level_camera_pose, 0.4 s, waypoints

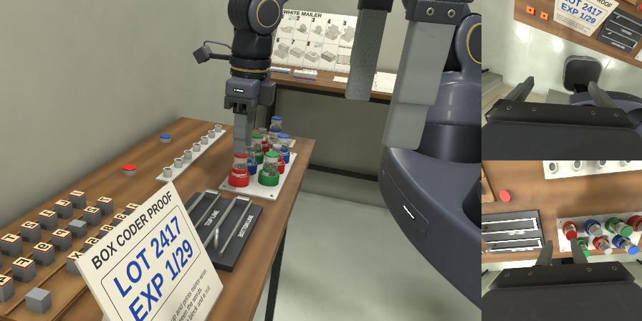R 26 255 697, 0 100 0, 27 0 96, 35. L 108 70 301, 0 100 0, 4 0 100, 110. Camera 353, 3 38 92, 100 -9 0
R506564424500600500527500596035 L527518325500600500504500600110

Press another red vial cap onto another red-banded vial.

R475566402500600500527500596035
